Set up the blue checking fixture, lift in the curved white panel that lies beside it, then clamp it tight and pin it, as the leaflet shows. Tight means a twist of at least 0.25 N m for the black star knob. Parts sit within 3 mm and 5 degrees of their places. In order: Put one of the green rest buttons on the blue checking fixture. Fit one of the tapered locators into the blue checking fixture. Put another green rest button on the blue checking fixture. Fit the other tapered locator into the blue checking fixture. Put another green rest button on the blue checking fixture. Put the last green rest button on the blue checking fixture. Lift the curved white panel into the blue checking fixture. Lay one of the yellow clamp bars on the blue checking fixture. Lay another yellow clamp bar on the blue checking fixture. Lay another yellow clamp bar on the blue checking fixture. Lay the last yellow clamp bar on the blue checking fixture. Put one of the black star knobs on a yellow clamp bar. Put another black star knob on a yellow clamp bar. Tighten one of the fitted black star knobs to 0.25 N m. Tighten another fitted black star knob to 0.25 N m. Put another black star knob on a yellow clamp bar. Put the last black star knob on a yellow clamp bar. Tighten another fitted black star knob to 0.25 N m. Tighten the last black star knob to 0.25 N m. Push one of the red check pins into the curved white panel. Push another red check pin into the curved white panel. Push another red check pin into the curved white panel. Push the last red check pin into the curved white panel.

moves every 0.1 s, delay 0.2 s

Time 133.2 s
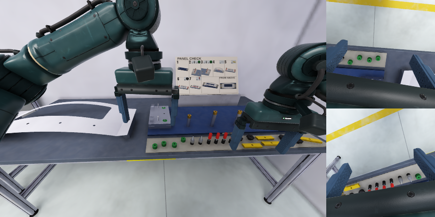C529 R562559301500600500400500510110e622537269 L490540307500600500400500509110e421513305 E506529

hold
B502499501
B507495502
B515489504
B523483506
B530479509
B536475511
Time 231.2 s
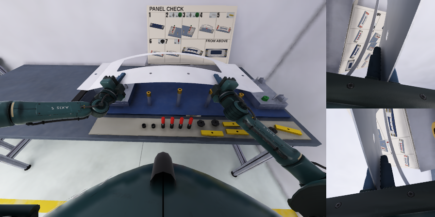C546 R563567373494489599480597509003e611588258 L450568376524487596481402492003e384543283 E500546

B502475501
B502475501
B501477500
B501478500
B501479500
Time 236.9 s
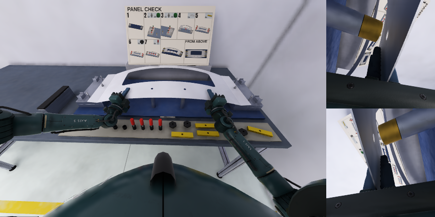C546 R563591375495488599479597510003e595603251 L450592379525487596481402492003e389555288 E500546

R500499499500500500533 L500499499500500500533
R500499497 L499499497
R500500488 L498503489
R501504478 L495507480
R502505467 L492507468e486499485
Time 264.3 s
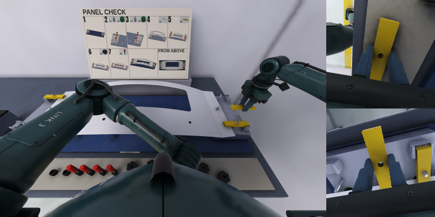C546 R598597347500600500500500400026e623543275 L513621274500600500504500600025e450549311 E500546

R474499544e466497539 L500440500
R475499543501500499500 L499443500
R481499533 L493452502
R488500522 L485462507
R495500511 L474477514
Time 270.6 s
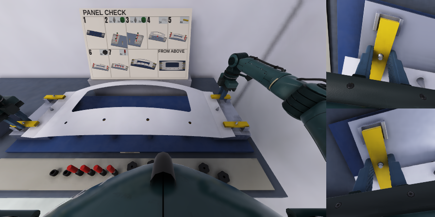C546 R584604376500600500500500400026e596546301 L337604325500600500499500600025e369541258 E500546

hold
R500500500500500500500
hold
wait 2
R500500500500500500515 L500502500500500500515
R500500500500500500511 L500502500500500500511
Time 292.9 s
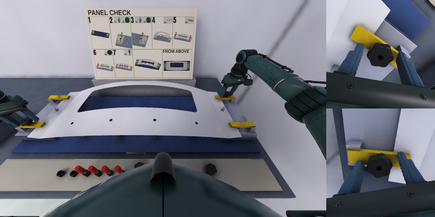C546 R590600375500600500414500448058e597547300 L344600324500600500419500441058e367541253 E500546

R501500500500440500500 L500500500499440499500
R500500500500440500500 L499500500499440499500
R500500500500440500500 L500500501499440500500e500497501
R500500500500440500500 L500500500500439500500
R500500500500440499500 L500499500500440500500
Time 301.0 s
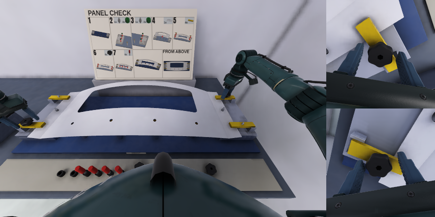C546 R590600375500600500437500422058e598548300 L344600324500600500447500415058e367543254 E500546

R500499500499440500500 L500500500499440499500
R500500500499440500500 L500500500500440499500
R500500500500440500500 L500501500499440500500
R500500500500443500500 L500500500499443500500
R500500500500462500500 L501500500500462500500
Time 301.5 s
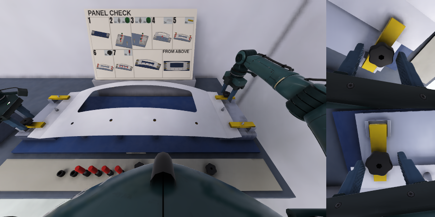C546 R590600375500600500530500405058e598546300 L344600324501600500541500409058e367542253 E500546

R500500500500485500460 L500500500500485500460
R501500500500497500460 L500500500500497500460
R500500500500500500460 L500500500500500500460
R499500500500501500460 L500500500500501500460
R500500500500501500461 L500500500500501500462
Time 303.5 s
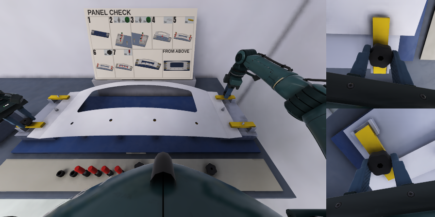C546 R590600375500600500450500414035e597547300 L344600324500600499460499409035e367542253 E500546

R500500496501560500500 L499500500502560499500
R500500495501561500500 L499500500502561499500
R499500495500560500500e504502497 L499500501502561499500
R498500495499560500500e502501497 L499500500502561499500
R498500495499560500500e502502497 L499500500502560498500
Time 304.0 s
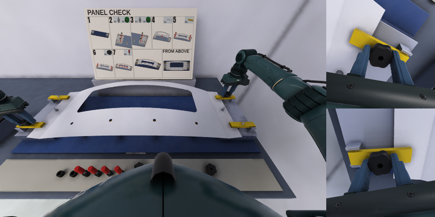C546 R590600376500600501400500505035e596547300 L344600324499600499400499494035e367542253 E500546

R497500495500560501500e503503498 L499500500502560498500e499498500
R497500495500559501500 L499500500501560498500
R496500495500559501500 L499500500501561499500
R496500496500560501500 L499500500501561499500
R495500496500560501500 L499500500501560499500
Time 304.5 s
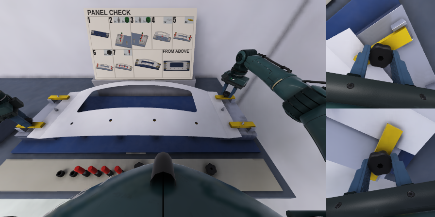C546 R591600376501600500458500591035e596548300 L344600324499600500448500585035e367542253 E500546

R495500497501559501500 L499500500501560499500
R495501497501559501500e504502497 L499500501501561499500
R495501498501559501500 L499500501501560499500
R495501499501559501500 L499500501501560499500
R496501499502556500500 L499500500501558499500e499496501
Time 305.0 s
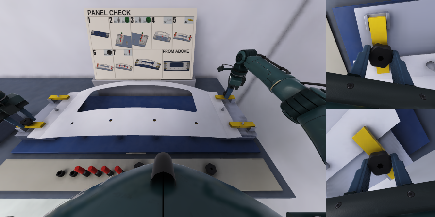C546 R591600375500600499561501579035e596549301 L344600324499600500552501585035e367542253 E500546

R496500500502537500500 L499500500501539499500
R497500500501515500500 L499500500500516499500
hold
hold
R500500500500500500500 L500500500500500500500
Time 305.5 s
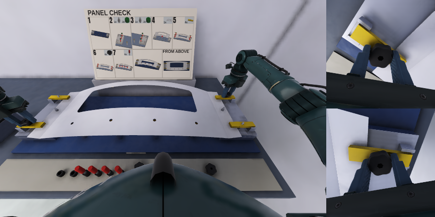C546 R591600375500600499594501535035e596550300 L344600324499600500589501545035e367541253 E500546

hold
hold
hold
R499500500500500500523 L499500500500500500523
hold
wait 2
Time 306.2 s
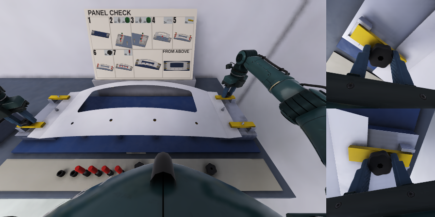C546 R591600375500600499594501535042e596550301 L344600324499600500589501545040e367541253 E500546

hold
hold
R500500500500499500500 L501501500500499500500
R499500500501482500500 L500500500500483499500
R498500500501459500500 L499499500500460499500
R499500500500445500500 L499499500500445499500
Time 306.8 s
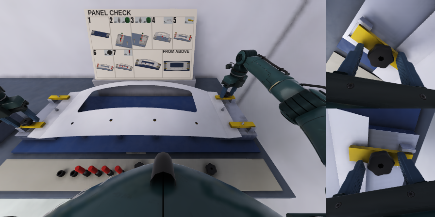C546 R591600375500600499593501538058e596550300 L344601324500600500588500547058e367542253 E500546

R499500500500440500500 L500500500500440499500
R499500501500440500500 L500500500499440500500
R500500500500440500500e502496500 L500500500499440500500
R500500500499440500500 L500500500499440500500
R500500500500440500500 L500500500500440500500
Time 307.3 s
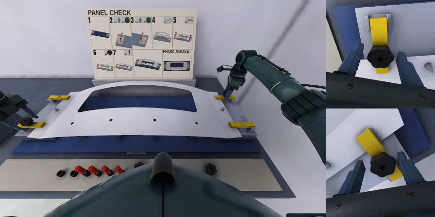C546 R590601375500600500517500598058e597550300 L344600324500600500507500600058e367542254 E500546

R500500500500440500500 L500500500500440499500
R501500500500440499500 L500500500499440499500e500497501
R500500500499441499500 L500500500499441499500
R500500500499440500500 L500500501499440500500
R500500500499440500500e501495500 L500500500499440500500
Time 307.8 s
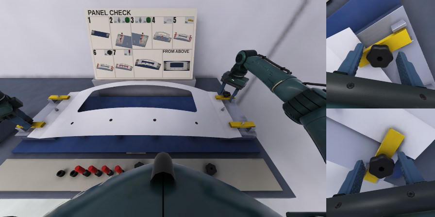C546 R590601375500600500421500561058e597549300 L344600324500600500415500552058e367542254 E500546

R500500500500440500500 L500500500499440500500
R500500500500441500500 L500500499500441500500
R500500500500441500500 L500500500500441499500
R500500500500440500500 L500500500500440499500
R500500500500440500500 L500500500499440499500e500497500
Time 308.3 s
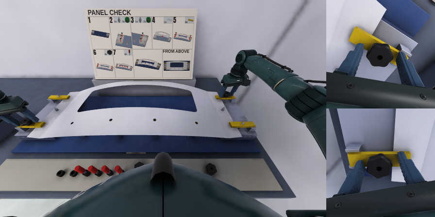C546 R590600375500600500409500458058e598547300 L344600324500600500414500449058e367542253 E500546

R500500500499440499500 L500500500499440500500
R500500500500440499500 L500499500499440500500
R500500500500440500500e501497501 L500500500499440500500
R501500500500441500500 L500500500500441500500
R500499501500441499500 L500500500500441500500
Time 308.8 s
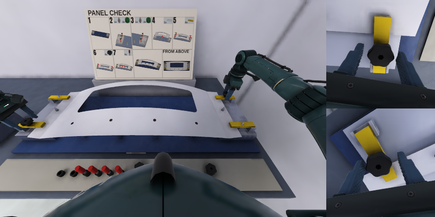C546 R590601375500600500496500400058e598547300 L344600324500600500506500400058e368542254 E500546

R499500500500440499500 L500500500500440499500
R500500500499457500500 L500500500500457499500
R501500500499481500460 L500501500500481500460
R500499500500496500460 L500500500500496500460
R500500500501500500460 L500500500500500500460
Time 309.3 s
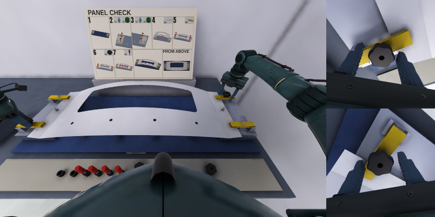C546 R590601375500600499577500436058e597546300 L344600324501600501583500444058e367542253 E500546

R500500500500501500460 L500500500500501500460
R500500500500501500462 L499500501500500501490
R500500500 L499500501500500500490
L499500501500501500490
R500500500500517500500e500498501 L499500501500518501500
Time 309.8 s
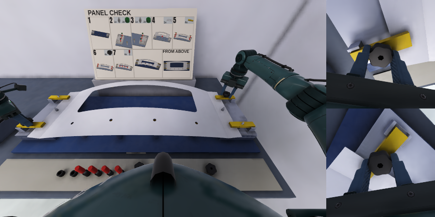C546 R590600375500600500577500437035e598546300 L344600324501600500584500445035e367542253 E500546

R500500500500541500500 L499500501501541501500
R500500500500556500500 L499500501501556501500
R500500499500560500500 L499500501501560501500e500498499
R501500499500560500500 L499500501502560501500
R501500498501560501500e503500500 L499500501502560500500
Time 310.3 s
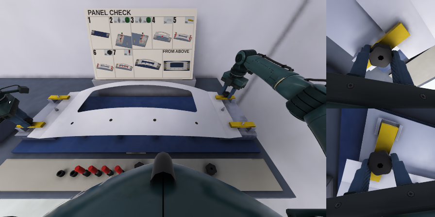C546 R590600375500600500538500408035e598546300 L344600324501600500548499412035e367542254 E500546

R501500498501560500500 L499500500502560500500
R501500497501560500500 L499500500502560500500
R500500497501560500500 L499500500503559500500
R500500496501560500500 L499500500503560499500
R500501496500561500500e503501497 L499500500502560499500
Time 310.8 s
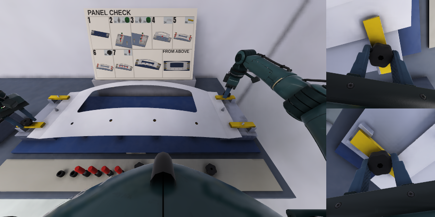C546 R590601376500600500428500430035e596547300 L344600324500600498436499423035e367542253 E500546

R499501495500560500500e504500498 L499500500502559499500
R499501495500560500500 L499500500502560499500
R498501495500560500500 L499500500502560499500e499497497
R497501495500560500500 L499500500502560498500
R497501495500560501500 L499500500502560498500
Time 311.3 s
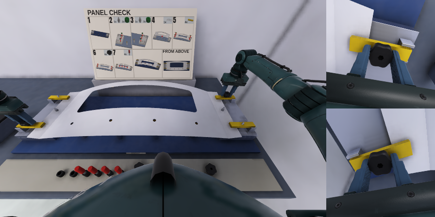C546 R591601376500600501405500532035e596548300 L344600324499600499402499522035e367542253 E500546

R496501495500560501500 L499500500501561498500
R496501496500560501500e502502498 L498500500501560499500
R495501496500559501500 L498500500501559499500
R495501497500559501500 L498500500501560499500
R495501497501559501500 L498500500501560499500
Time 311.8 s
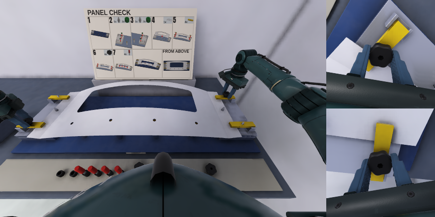C546 R591601376501600500486500599035e596549301 L344600324499600500474500597035e367542253 E500546

R495501498501559501500 L498500501501560499500
R495501498501560501500e503502498 L498500501501560499500
R496501499502559501500 L498500501501559499500e500497500
R496501500502543500500 L498500501501543499500
R496501500501519500500 L498500501501519499500
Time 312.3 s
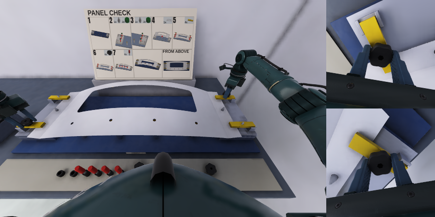C546 R591601375500600499581501559035e596550301 L344600324499600500574501568035e367542253 E500546

hold
hold
R499500500500500500500 L499501500500500500500
hold
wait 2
R500500500500500500500 L500500500500500500500
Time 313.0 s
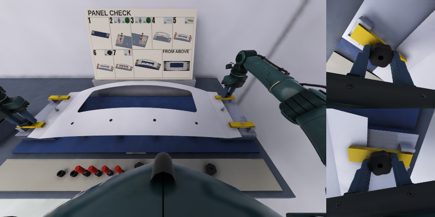C546 R591601375500600499594500534035e596550301 L344601324499600500590501544035e367542253 E500546

hold
hold
hold
R500500500500500500523 L500500500500500500523
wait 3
R500500500500498500500 L500500500500498500500
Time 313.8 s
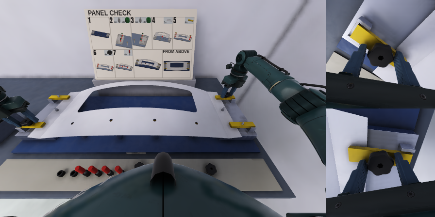C546 R591601375500600499594500534057e596550301 L344601324499600500590501544058e367542253 E500546

R499500500501479500500 L499500501500479499500
R498500500501456500500 L499500501500456499500
R498501500500444500500 L499500500500444499500
R498501500500441500500 L500500500500441500500
R499500501500440500500 L500500500500440500500
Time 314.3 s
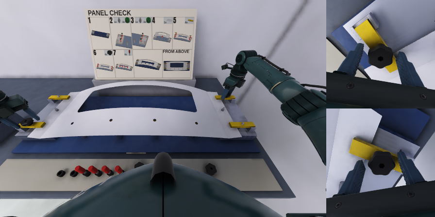C546 R591601375500600500573500569058e597550300 L344601324500600500564500577058e367542254 E500546

R501500500500439500500e502495501 L500500500499440499500
R500500500499440500500 L500500500499440499500
R500499500500441500500 L500500500499440500500
R500500500500441500500 L500500500499440500500
R501500500500440500500 L500500500500441500500
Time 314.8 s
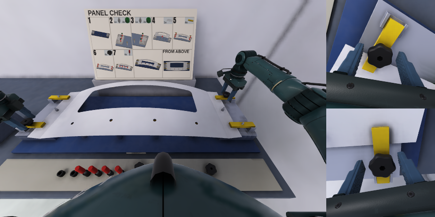C546 R590601375500600500473500596058e597549300 L344601324500600500462500593058e367542254 E500546

R500500500499440499500 L500500500500441500500e499497500
R500500500499441499500 L500500500499440499500
R500500500500441500500e502495500 L500500500499440499500
R500500500500440500500 L500501500499440499500
R500499500500440500500 L500500500500440500500
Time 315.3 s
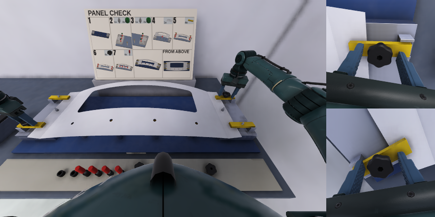C546 R590601375500600500402500521058e597549300 L344601324500600500400500509058e367542254 E500546

R500500500499440500500 L500499500500440500500
R500500500499440499500 L500500500499440500500
R500500500500440499500 L500500500499440499500
R500500500500440500500e502496500 L500500500500441499500e500497500
R500500500500440500500 L500500500500440500500
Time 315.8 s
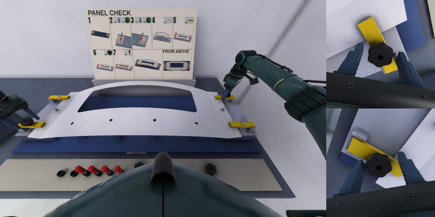C546 R590601375500600500445500416058e598547300 L344601324500600500455500411058e368543254 E500546

R500500500500440500500 L500500500499440500500
R500500500500441500500 L500501500499441499500
R500500500499440499500 L500500500500440500500
R500500500500441499500 L500499500500441500500
R500500501500460500500 L500500499499460500500
